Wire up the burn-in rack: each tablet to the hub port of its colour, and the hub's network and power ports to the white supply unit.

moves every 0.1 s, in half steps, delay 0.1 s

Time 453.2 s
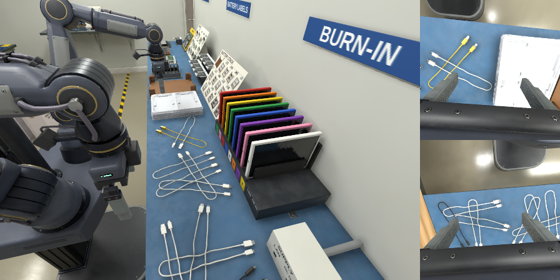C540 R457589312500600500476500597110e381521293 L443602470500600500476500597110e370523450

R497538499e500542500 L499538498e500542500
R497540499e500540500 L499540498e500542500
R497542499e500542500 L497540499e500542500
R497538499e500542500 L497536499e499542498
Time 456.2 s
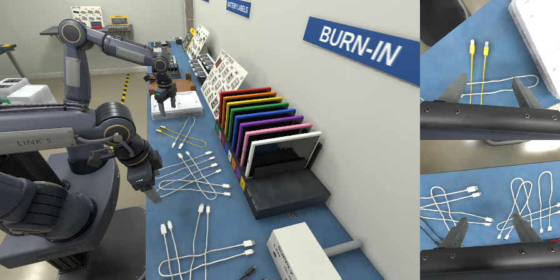C540 R465612333518598510476494597073e385538292 L452624452499600500545500589074e377541450

R513514539506502491495 L512514471500536500494
R512514540507502488500 L512514466499538498500
R512514540507500488494 L512512464499538498494
R512514540505500490500 L512512466500538500500
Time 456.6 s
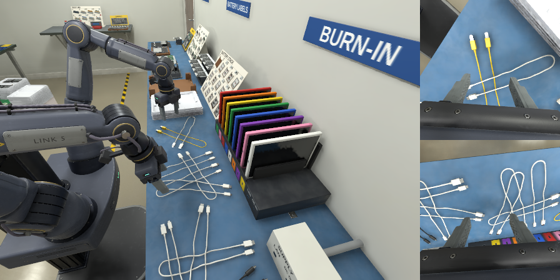C540 R468615342526596514477492597062e389538292 L455627445500600500568500573062e381542450

R514516541505502490494 L513512465500538500495
R512516540508500490500 L513512468500536500500
R512514540508500490494 L512512466500536500494
R512512537505502490500 L512512466499536498500
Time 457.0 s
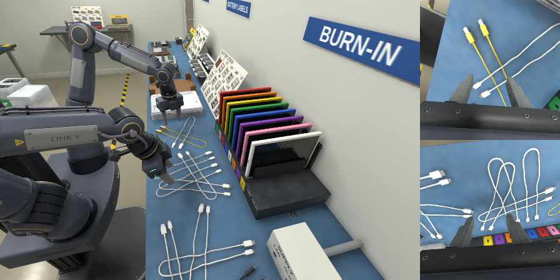C540 R471619350532593519476489597050e394539292 L458630438499600501586500551051e385543450

R514514536505502490495 L512512466499536498495
R512514537505502490500 L513512468500536500500
R511512536506500491495 L511512469500534500495
R510512534506500491500 L509510470500532500500
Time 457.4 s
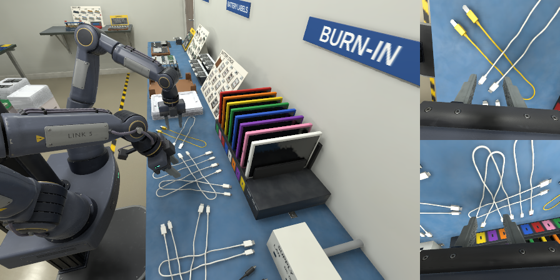C540 R475622359540589522476487596039e402539294 L461633430500600500597500524041e391545449

R509512532506502491496 L509510470500532500496
R509512530505502492500 L510510472499530498500
R510510527505500492496 L509510473499528498496
R508510528505500492500 L506510477500526500500
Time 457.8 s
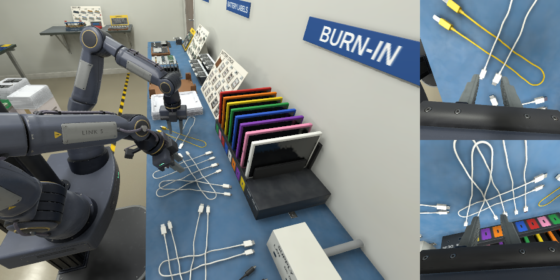C540 R477625365544586524477485596031e407540295 L463636425500600500600500503033e395546449

R506510525505502492497 L506508480500524500497
R507508522503502493500 L507508481500522500500
R507506522503502493500 L507506481500522500500
R506504520503500493500 L506506484500518500500
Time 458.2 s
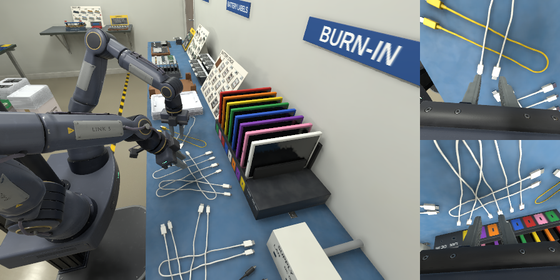C540 R479627371549583526477484596028e411540298 L465638420500600500599500486030e398548448

R504504517502500496496 L505504485500516500496
R503502512502500496500 L501504487500514500500
R502502511 L501502490499510498500
R503502508 L500500493499506498500
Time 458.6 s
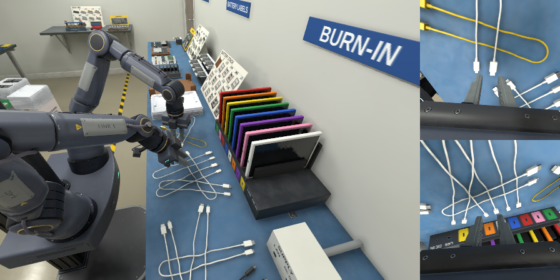C540 R480628374552581527476483596024e414541300 L466639417500600500597500474026e401549448

R500500504 L500500496500504500500
hold
hold
hold
hold
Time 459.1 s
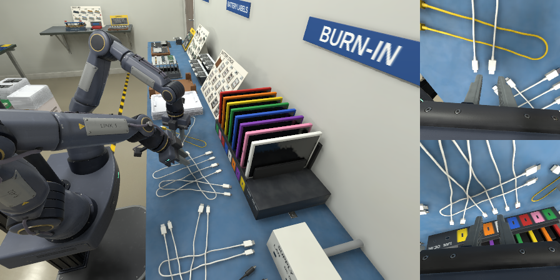C540 R480628375552581527476483596024e415541301 L467639416500600500596500472026e402549448

hold
R497498499
L497498499
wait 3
L502516499502500499500
L504532500502498499503
L503540498
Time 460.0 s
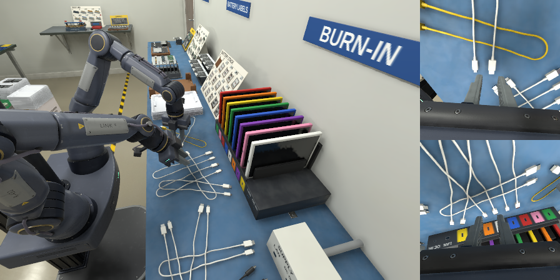C540 R480628375552581527476483596024e415541301 L467640416500600500596500472026e402550447

L502540499500496500500
L502530499
L499520498499500498503
L497512499499500498497
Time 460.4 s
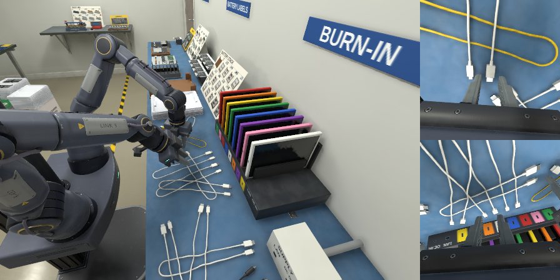C540 R480628375552581527476483596024e415541301 L468649416500600501597500474029e406552447

L498508501
L500504500
hold
hold
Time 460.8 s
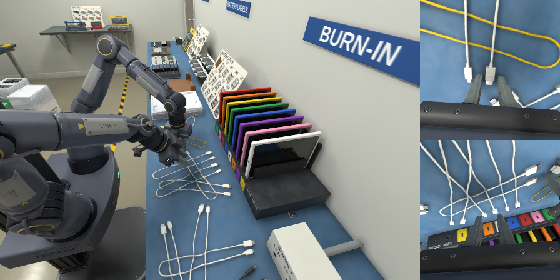C540 R480628375552581527476483596024e415541301 L468651416500600500597500474026e407553447

L498498501500500500497
hold
L497498499500500500497
hold
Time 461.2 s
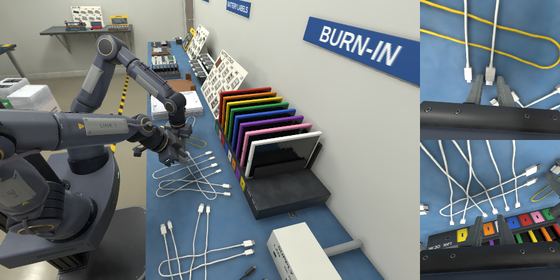C540 R480628375552581527476483596024e415541301 L468651416500600500597500474023e407553447

L497500499500500500497
hold
L500498500502500499497
L500498500
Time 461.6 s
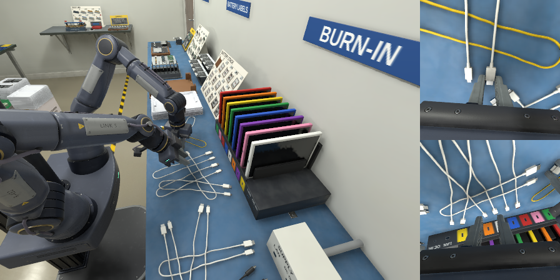C540 R480628375552581527476483596024e415541301 L468651416500600500597500474016e407553447

L497498499500500500497
hold
hold
hold
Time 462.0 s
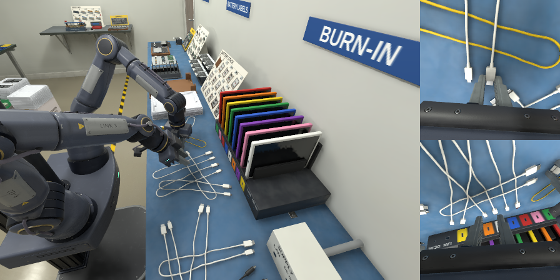C540 R480628375552581527476483596024e415541301 L468651416500600501597500474015e407552447

R498498501501502497500 L500496500
L500492500500498500500
L499486498500496500500
L499480498500494500500
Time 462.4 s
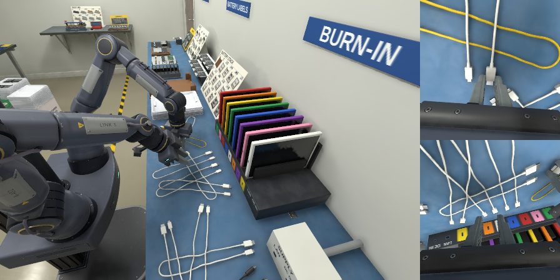C540 R480628375553580527477483596024e415541301 L468650416500600501597500475015e407552447

L500478500500492500500
R497498499 L500476500500492500500
L500478500500490500500
L500482500500490500500
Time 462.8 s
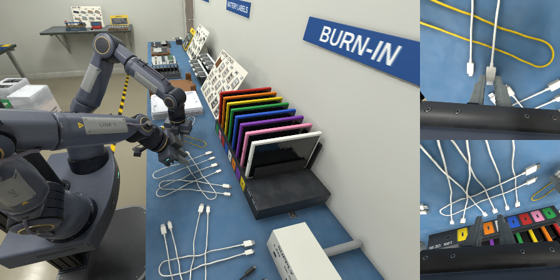C540 R480628375553580527477483596024e415541301 L468645416500600501598500480015e405551447

L500488500500490500500
L500492500500490500500
L500492500499488503500
L501492502500486504500
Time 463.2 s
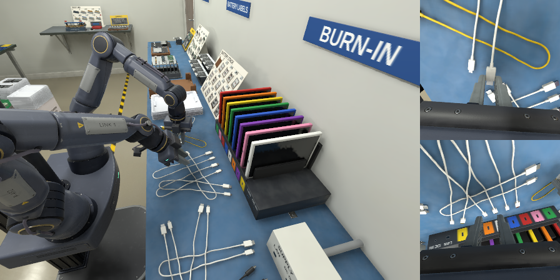C540 R480628375553580527477483596024e415541301 L468643416500600500599500488015e404550446

L501494502500484504500
L503494501500482504500
L504494502500480507500
L505494504501478509500
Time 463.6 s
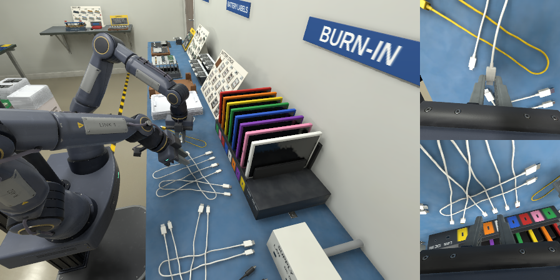C540 R480628375553580527477483596024e415541301 L469642416496600500600504501015e406551445

L505494504499476510500
L505496504498476511500
L508496505498476511500
L509494506498474511500
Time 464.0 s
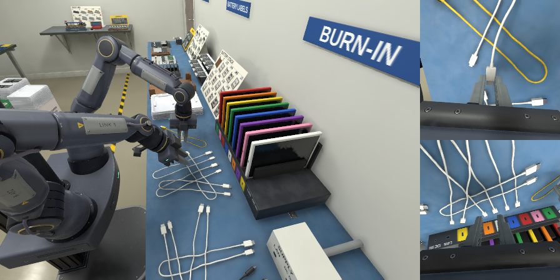C540 R480628375553580527477483596024e415541301 L471641417488599498598512518015e409553444

L508494505496472512500
L506494506495472515500
L506494506495472515500
L509494506494470513500
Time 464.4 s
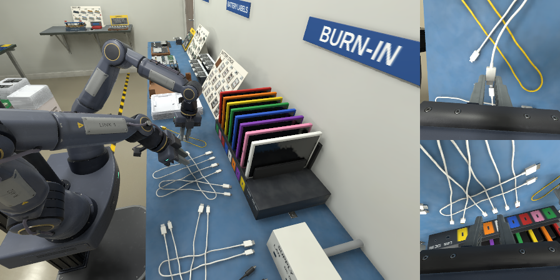C540 R480628375553580527477483596024e415541301 L473640419479597492590523537015e413556444

R498498501 L509496506493470514500
R498498504502500499500 L509496506490470514500
R498500508 L510496505490468514500
R499500513503500501500 L510496505490468514500
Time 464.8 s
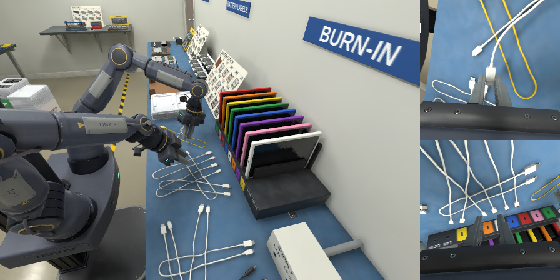C540 R480628376553580528477482596024e415541301 L475639420472594480577534555015e417560445

R499500517504500502500 L510498505487468513500
R498500523506500501500 L509496506487468513500
R497500528506500501500 L509496506486468511500
R499502532506500501500e519510511 L510494508486468511500
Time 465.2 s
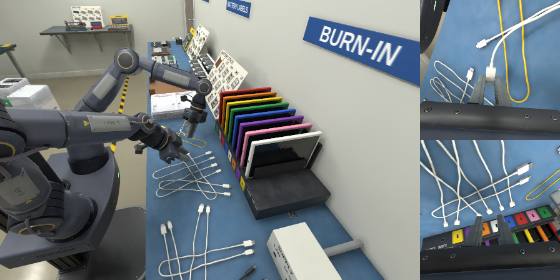C540 R480628380552580530477479595024e417541303 L478638421470588465557547567015e420564448

R498502534507500500500 L510494508485470510500
R498502534508500502500 L509496506485470510500
R497500540508500502500 L508496505484468508500
R498502542508500502500 L508496505483468506500
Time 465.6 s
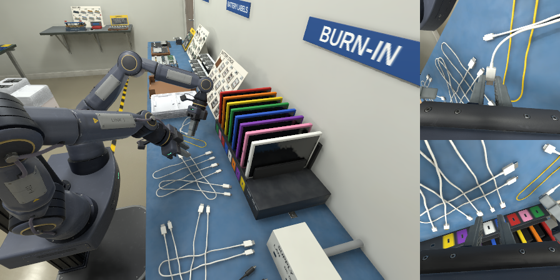C540 R480629387551579534478474594024e421543306 L480638423473581448537558573015e420568452

R498502542508500502500 L509496506484470505500
R498502542510500501500 L510496505484472505500
R498502542510500501500 L509496503483474504500
R498502544508500502500 L508496505483472504500
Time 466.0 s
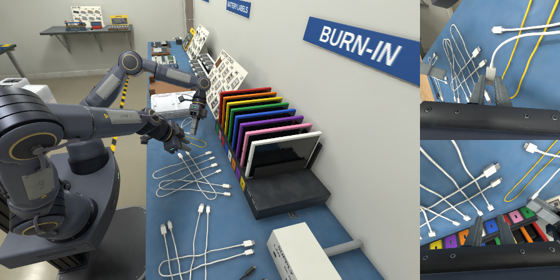C540 R480630397550577539478467592024e425544311 L483637424483573434518568571015e418569457

R499504546508498502500 L506496506485472503500
R498504544511498502500 L506498506484474501500
R498502542510500501500 L506498506486478500500
R498502542508500502500 L505498504486478500500
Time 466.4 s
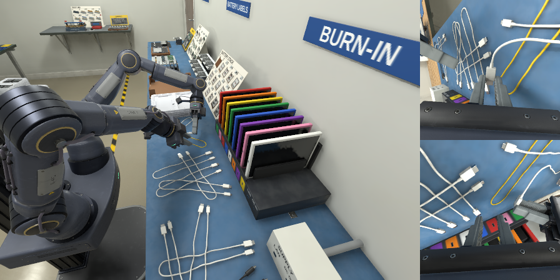C540 R480631407549575545478461589024e429546316 L484637425496564424503576564015e415569462

R499500539508500502500e521512522 L507496503487478499500
R498502537508500502500 L507496503488480500500
R498502534508500502500 L505496504490484499500
R496500534507500500500 L504498502490484499500
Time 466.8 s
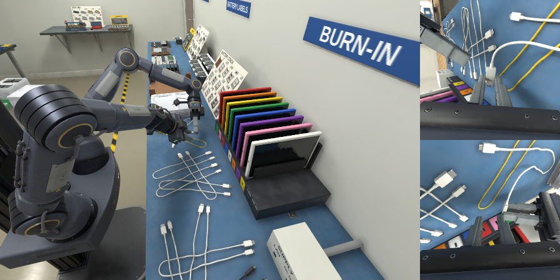C540 R480632416548573549479455587024e433548323 L486636427509556418494583556015e410569467

R497500528506500501500 L504498502492486498500
R496500524506500501500 L503498501492488498500
R499502520506500501500 L503498501494490499500
R498500516 L500498500496492498500
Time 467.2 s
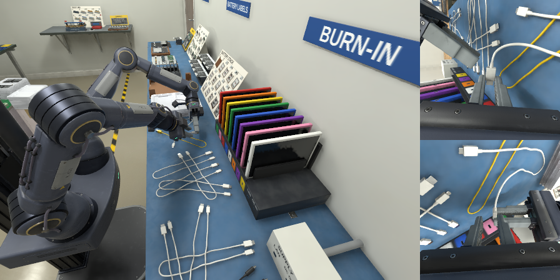C540 R480632422547571552480452585024e434549326 L487637427517552416490586551015e409569468

R497498509503500501500 L499498498497494499500
R496498505 L499498498
hold
hold
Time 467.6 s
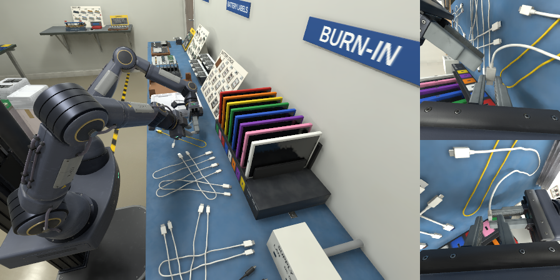C540 R480632424547571553480450584024e435550328 L487636427520550416488586549015e407568469

hold
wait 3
R500498496 L498498497
hold
hold
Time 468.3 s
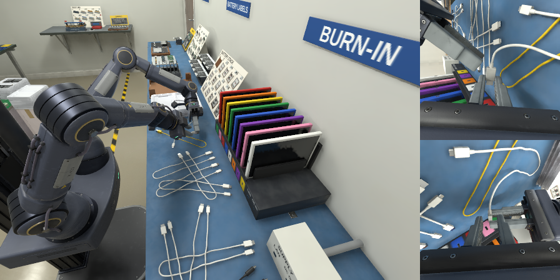C540 R480632424547571553480450584024e435550328 L487636427520550416488586549015e407568469

hold
R498502501
R501504502501498502503
R503508505
R505510508502502499500
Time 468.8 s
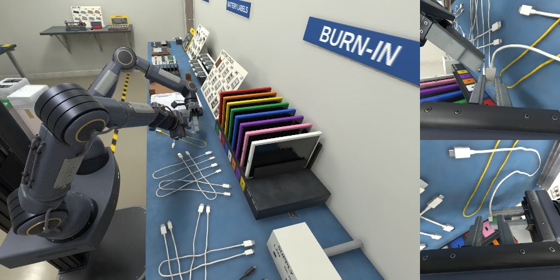C540 R480633424546571553480450584024e435550328 L487636427520550416488586549015e407568469

R506510510
R508512509500502500495
R510514508
R508510509
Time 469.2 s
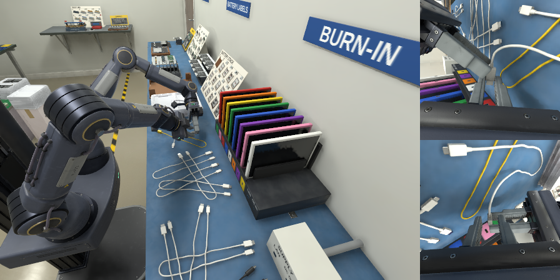C540 R482635426547571553480450584027e437552331 L487636427520550416488586549015e407568469

R504506507502502499505
R502504503
R500502500500500500500 L499498498499500498500
hold
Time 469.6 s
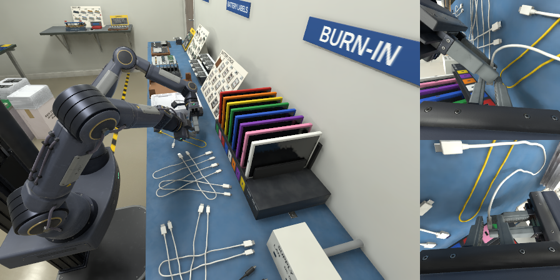C540 R483637428547570553481449584022e438553334 L487636427520550416488586549015e407568469

hold
hold
R498498497500500500493
hold
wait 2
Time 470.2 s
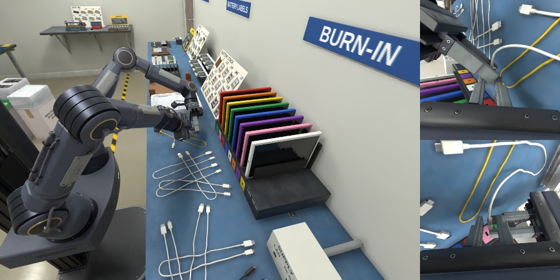C540 R484637428547571553481450584022e438553333 L487636427520550416489587548015e407569469

hold
R499498498500500500494
hold
R499500498500500500497
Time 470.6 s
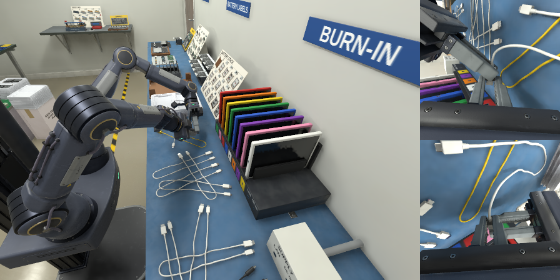C540 R484637428547571553481450584009e438553333 L487636427520550416489587548015e407569469

hold
hold
hold
R499498498502500499497
hold
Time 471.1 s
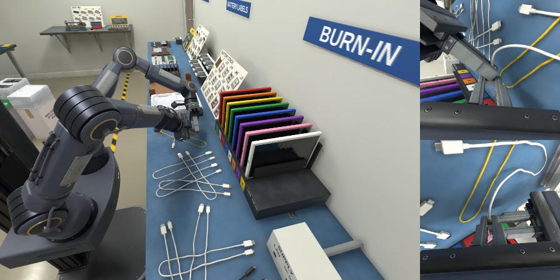C540 R484638428547571553481449584007e438553333 L487636427520550416489587548015e407569469

R499498498500500500500
hold
hold
hold
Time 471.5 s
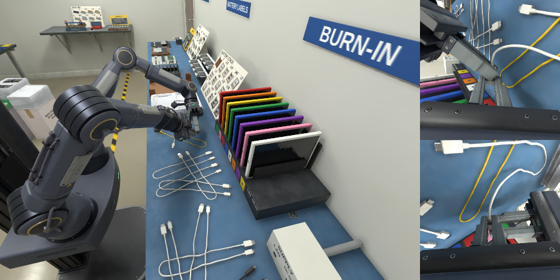C540 R484638428547571553481450584007e438553333 L487636427520550416489587548015e407569469

L499500498500500500513
L499498498
L498496501
L497492507
L497488514500498500500
L496486519
L496484524
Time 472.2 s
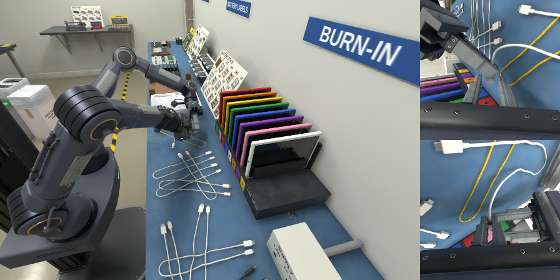C540 R484638428547571553481450584007e438553333 L487635429520550416488587548028e407568470

L495484525
L492484531502496499500
L487484539503492501500
R501500502497500499500 L481482548503484501500
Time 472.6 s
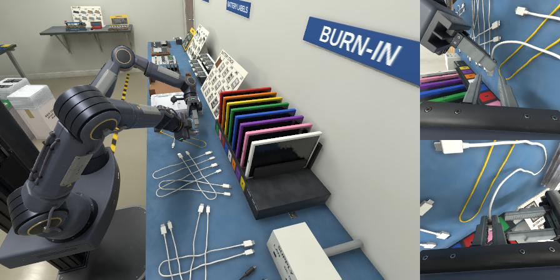C540 R484638428547571553481450584007e438553333 L486632435522550416488587549028e404567471

R509502506493500497500 L478482555503476501500
R513504513488500496500 L473484562504470502500
R518506517483500496500 L472486563504468502500
R526510522481498496500 L472484563504468502500
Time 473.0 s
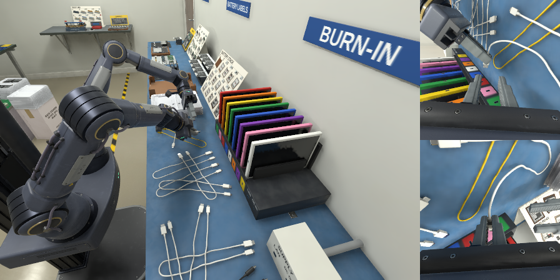C540 R486638430548573548480456588007e440556338 L481629449537553423477585547028e392560471

R530512524477498494500 L473484562507468503500
R531512525474500493500 L475486554505470504500
R529510527475500495500 L478488543504474502500
R531510525477500494500 L484492531503480501500
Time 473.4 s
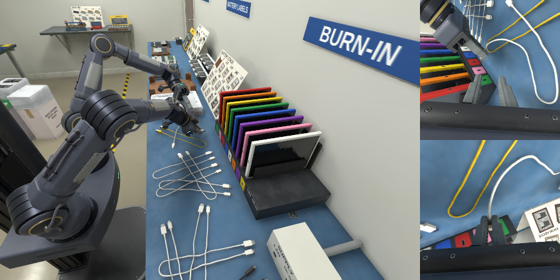C540 R492641435551578536478471593007e443561345 L476626461551556434466583544028e384555470

R528508522480498494500 L493496519501488502500
R526508519480500494500 L497498509501494502500
R526506514482500495500
R525506513485500495500
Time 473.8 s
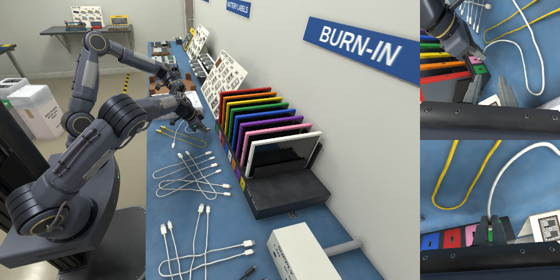C540 R498643440553581523477488597007e444569356 L475625466557557440461582541028e381553468

R526506512486500497500
R521506510489500498500
R513504506493500497500
R507502500
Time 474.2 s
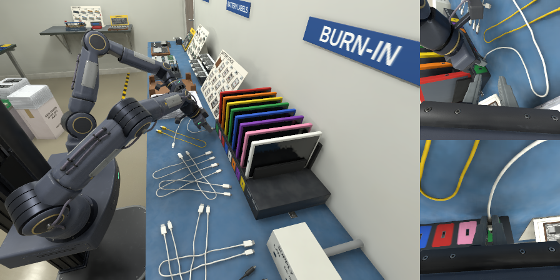C540 R504645443555582515477498597007e445576364 L474625466557557441461582541028e381553468

hold
hold
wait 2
R500496500
R503494501
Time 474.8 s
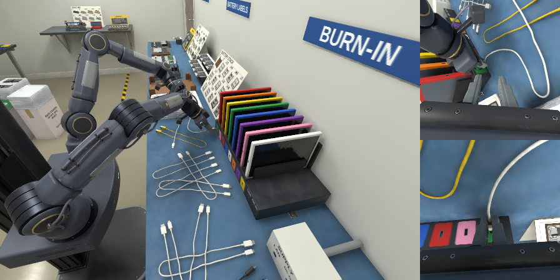C540 R505646444556582514477500597007e445577365 L474625466557557441461582541028e381553468

hold
R503498498
R503498498
R503498498
